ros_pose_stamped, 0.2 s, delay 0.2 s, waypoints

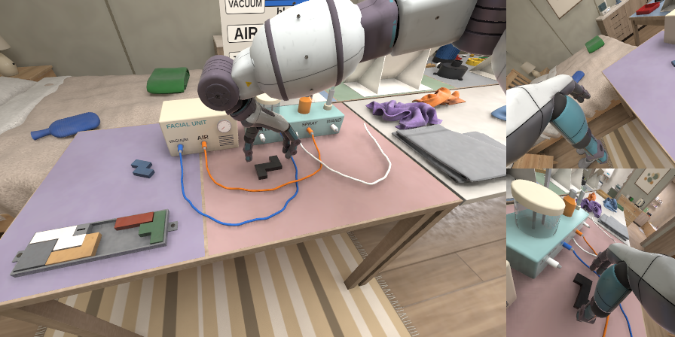R 689 -199 858, 0 -1 -100, -6 -100 1, 95, tips 22 0 153, 30 116 154, 6 116 155. L 721 570 984, 2 0 -100, -100 9 -2, 119, tips 21 14 152, 30 -128 154, 6 -130 155. Camera 258 -24 1232, 70 -21 -69, -29 -96 0
right_pose: {position: {x: 0.6887, y: -0.1989, z: 0.8584}, orientation: {x: 1.000, y: -0.029, z: 0.001, w: 0.007}}
right_gripper: {position: 0.0951}
right_thumb: {thumb_x: 0.0217, thumb_y: 0.0004, thumb_z: 0.1534}
right_index: {index_x: 0.0300, index_y: 0.1157, index_z: 0.1543}
right_middle: {middle_x: 0.0059, middle_y: 0.1161, middle_z: 0.1545}
left_pose: {position: {x: 0.7210, y: 0.5703, z: 0.9837}, orientation: {x: -0.676, y: 0.737, z: -0.008, w: 0.006}}
left_gripper: {position: 0.1190}
left_thumb: {thumb_x: 0.0210, thumb_y: 0.0138, thumb_z: 0.1515}
left_index: {index_x: 0.0302, index_y: -0.1282, index_z: 0.1541}
left_middle: {middle_x: 0.0056, middle_y: -0.1299, middle_z: 0.1548}

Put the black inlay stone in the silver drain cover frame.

right_pose: {position: {x: 0.6902, y: -0.1986, z: 0.8548}, orientation: {x: 1.000, y: -0.021, z: -0.001, w: 0.005}}
right_gripper: {position: 0.0944}
right_thumb: {thumb_x: 0.0216, thumb_y: -0.0004, thumb_z: 0.1533}
right_index: {index_x: 0.0300, index_y: 0.1158, index_z: 0.1543}
right_middle: {middle_x: 0.0058, middle_y: 0.1164, middle_z: 0.1545}
left_pose: {position: {x: 0.7211, y: 0.5705, z: 0.9827}, orientation: {x: -0.676, y: 0.737, z: -0.008, w: 0.006}}
left_gripper: {position: 0.1187}
left_thumb: {thumb_x: 0.0210, thumb_y: 0.0142, thumb_z: 0.1522}
left_index: {index_x: 0.0302, index_y: -0.1291, index_z: 0.1536}
left_middle: {middle_x: 0.0056, middle_y: -0.1293, middle_z: 0.1547}
